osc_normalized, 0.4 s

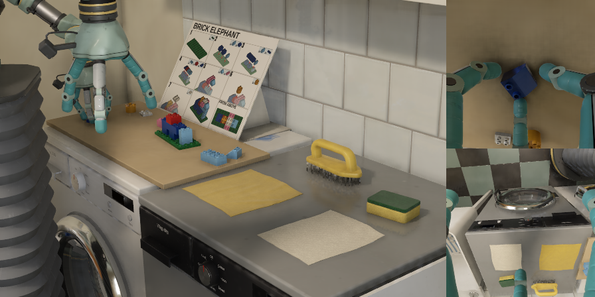R 401 -376 318, 0 0 -100, 0 100 0, 142, tips 0 -82 147, 71 41 147, -71 41 147. L 242 544 33, 9 -5 -99, -87 48 -10, 51, tips 0 33 146, 29 -17 147, -29 -17 147. Base. Camera 554 -1562 664, 3 94 -34, 100 -4 -3

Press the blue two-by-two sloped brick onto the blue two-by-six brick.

[-0.003, -0.003, 0.000, 0.000, 0.000, 0.000, -1.00, 0.000, 0.000, 0.000, 0.000, 0.000, 0.000, 0.000, 0.000, 0.000, -0.002, -0.002, 0.002, 0.000, 0.000, 0.000, 0.43, 0.000, -0.049, 0.006, -0.045, 0.026, 0.000, 0.044, 0.032, 0.000, 0.000, 0.000, 0.000]
